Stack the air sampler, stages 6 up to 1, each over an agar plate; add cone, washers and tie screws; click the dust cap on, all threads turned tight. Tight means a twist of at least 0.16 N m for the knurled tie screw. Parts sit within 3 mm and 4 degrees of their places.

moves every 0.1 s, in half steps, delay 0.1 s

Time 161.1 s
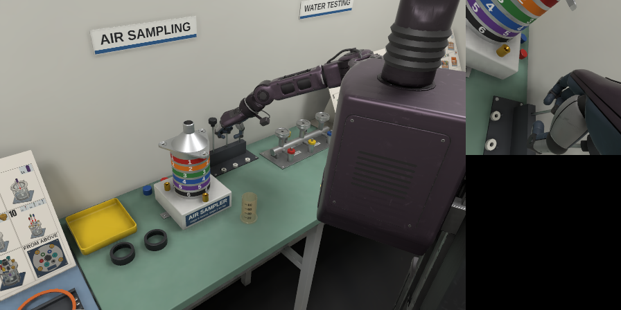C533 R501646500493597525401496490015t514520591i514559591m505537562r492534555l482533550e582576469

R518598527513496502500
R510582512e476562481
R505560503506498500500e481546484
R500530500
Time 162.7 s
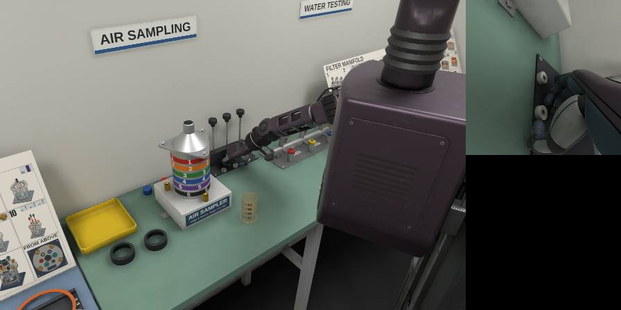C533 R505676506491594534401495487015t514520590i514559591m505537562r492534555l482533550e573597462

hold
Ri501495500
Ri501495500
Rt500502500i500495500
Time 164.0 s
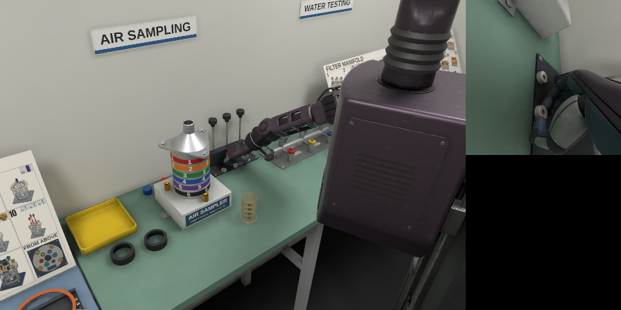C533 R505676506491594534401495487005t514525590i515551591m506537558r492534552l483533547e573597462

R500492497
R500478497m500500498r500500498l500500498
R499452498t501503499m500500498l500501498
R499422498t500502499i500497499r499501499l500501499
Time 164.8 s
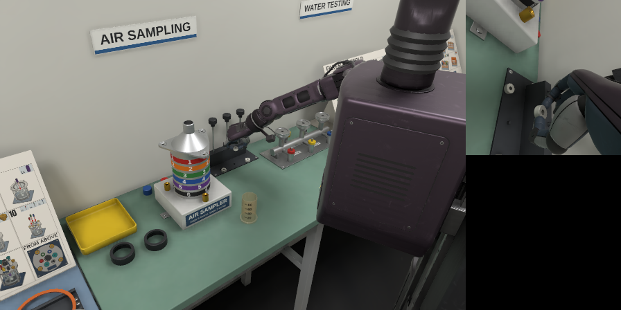C533 R505656505491594534401495486006t515525590i515551591m506537555r492535549l482534545e580581468

R504424444i501496499
R505434429t500504498i501495498m500500499r500501499l500500499
R505442414r500501498
R507446401m500501498
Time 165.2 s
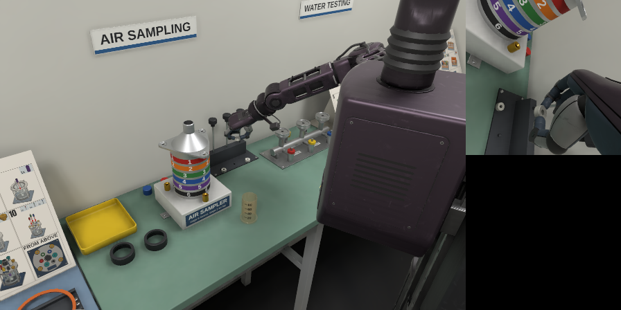C533 R506642495491594534401495487005t514526590i515551592m506537555r492535549l482534544e588570469

R505448395l500501499
R496448398r499500499
R483450401
R470450407
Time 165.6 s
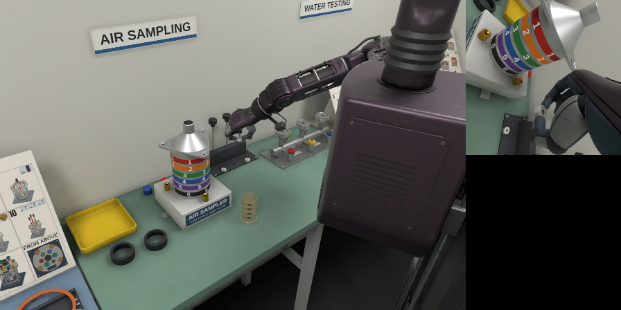C533 R507631475491594534401495487006t514526590i515551592m506538554r492536548l482535543e595566468

R456448412
R442450418
R432450421
R428452422t500502499i500496498
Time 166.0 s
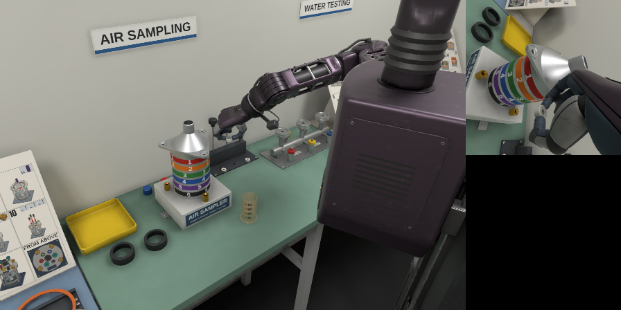C533 R498621459491594534401495487006t514526590i515551592m506538554r491536548l482535543e588568469

R432462427t500501500i500497499m500499501r500500501l501499501e406518507
R444482438m500499502r500500502l501499502
R461504455r500499502
R479524473m500500502r500499502
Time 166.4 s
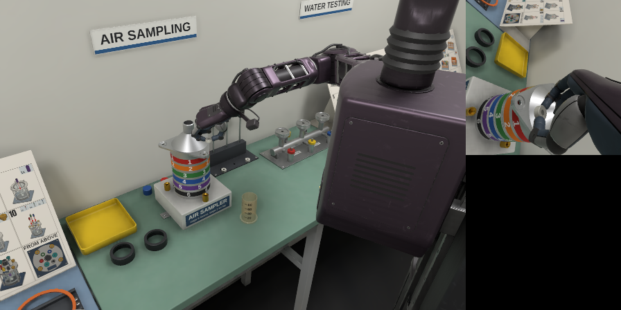C533 R485615446491594534401495487006t514525590i515551592m506537555r491535549l482534545e571573471

R491528489
R499518496
hold
hold
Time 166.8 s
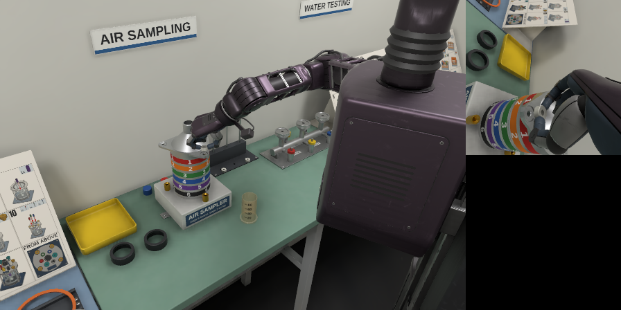C533 R484620444491594534401495487006t514525590i515551592m506537556r491535550l482534545e566576470

hold
R497506500
R497514500
R496518498
R499516498
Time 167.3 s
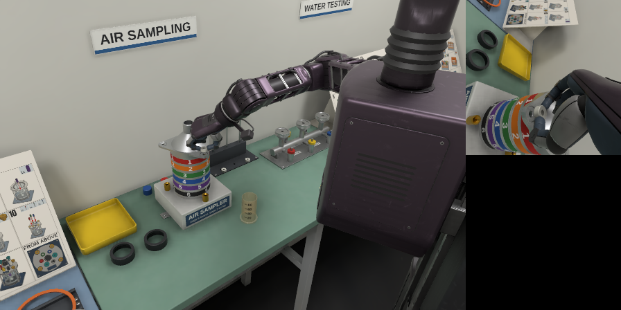C533 R483621444491594534401495487006t514525590i515551592m506537556r491535550l482534545e566577470

hold
hold
R500500497
hold
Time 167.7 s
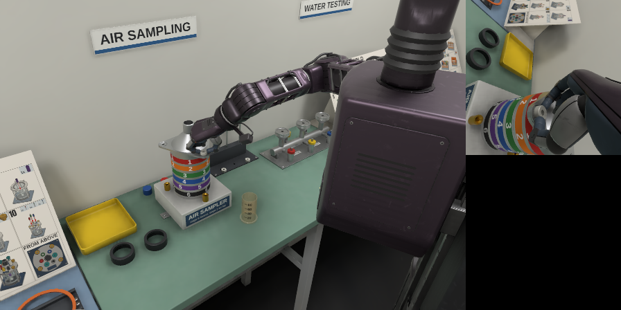C533 R483623444491594534401495487006t514525590i515551592m506537556r491535550l482534545e566578470

hold
R500502497i500499499
Rt501500500i500499500
Rt500498500i500502500
R499498498t500495501i500504500
R499490498t499493501i499509500m500500502r500500501l500500501
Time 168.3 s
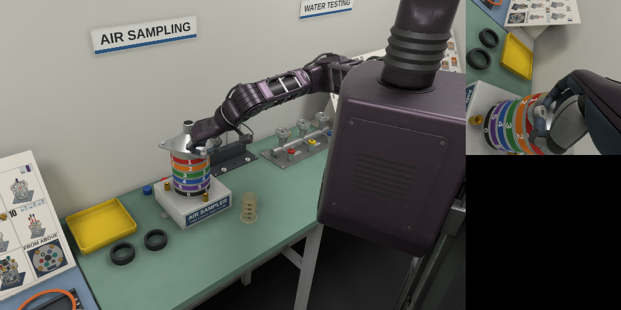C533 R483623444491594534401495487007t514524590i515552592m506537556r491535550l482534545e566578470

R499480498t499493501i499508500m500499504r500499502l500499502
R500472497t500498500i499504500m500499504r500499504l500499502
R500472497t500501500m500500503l501499502
R500480497i500499500m500500502l501499502
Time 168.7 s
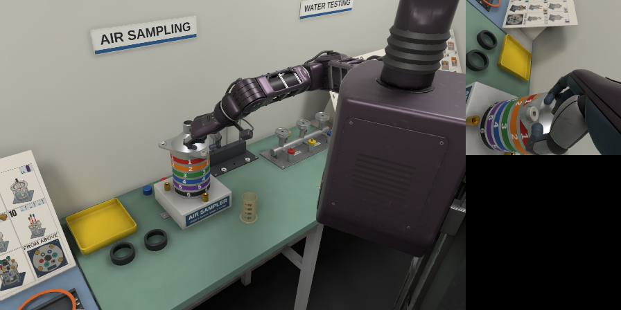C533 R483619444491594534401495487017t514518591i514560592m506536560r491534553l482533547e566577470

Rr500500502l500500501
Rl500500501
Rl500500501
hold
R500486497
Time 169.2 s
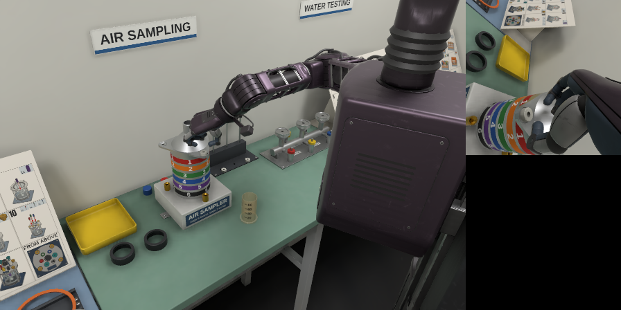C533 R483618444491594534401495487015t514520591i514559592m506536562r491533556l482533549e566576470

R500464497500498500500
R504446502500494500500
R508438509500494500500
R517450520500494500500
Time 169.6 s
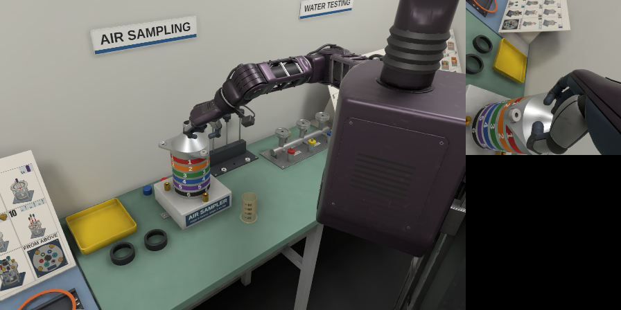C533 R483610444490594533401495484015t514520591i514559592m506536562r491534556l482533550e566573471

R526474530500494500500
R539512543500492500500
R550546555500492500500
R556568565500490500500
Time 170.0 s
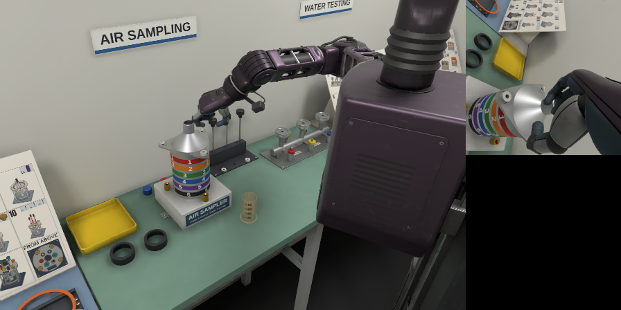C533 R489608451488594533402495480015t514520591i514559592m506536562r491534556l482533550e575569471

R557578570500488500500
R548580572500488500500
R537580574500488500500
R520580578500490500500
